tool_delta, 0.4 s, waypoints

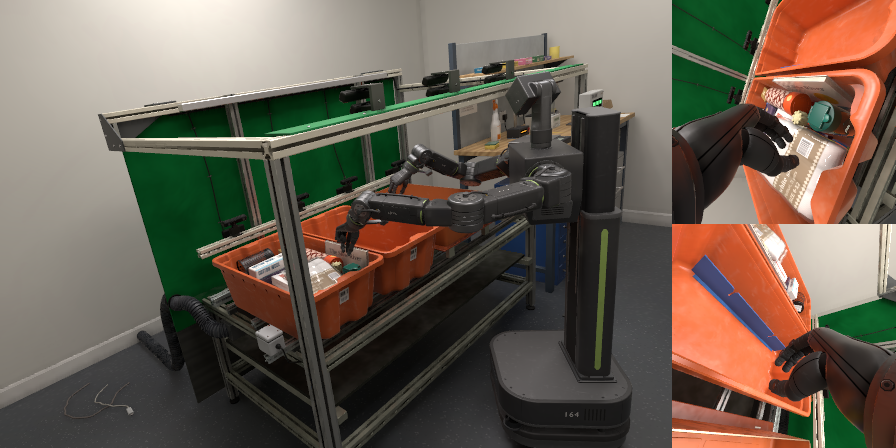R 194 510 1810, -21 92 32, -89 -5 -45, 18, tips 13 24 104, 20 55 105, 5 55 105, -9 34 56, -18 33 50. L -39 539 1325, -31 95 -11, 34 0 -94, 18, tips 13 -24 105, 20 -55 106, 5 -55 105, -8 -34 55, -18 -33 50. Base. Camera 745, -5 32 95, 99 14 0

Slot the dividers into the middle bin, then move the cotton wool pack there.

R500500500500500500501t500500500r500500500l501500500 L500500500500500500499t500500500i500500500m500500500r500501500l500500501 B489503367
